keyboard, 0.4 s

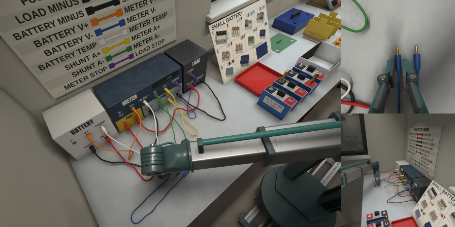R -16 682 256, 27 93 26, 70 0 -72, 11. Base. Camera 700, -5 80 60, 100 6 0

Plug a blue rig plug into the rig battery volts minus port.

> r16 w1 x5
